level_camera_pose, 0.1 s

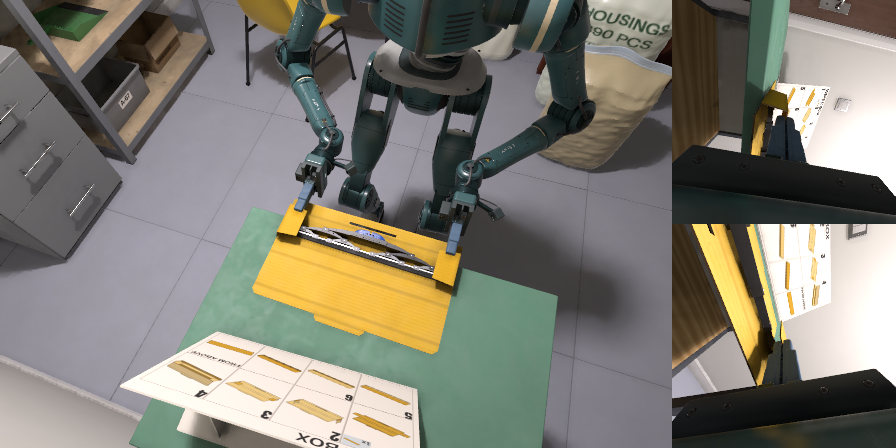R -118 839 519, -34 0 -94, 3 -100 -1, 1. L 218 839 401, -33 1 -94, -3 -100 0, 1. Base. Camera 871, -3 87 49, 100 4 0
R470710380466500406503400499001 L554710350467501406497400500001 B500500500

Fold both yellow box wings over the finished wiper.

R470711380466500406516401494000 L555710350466501406484401505001
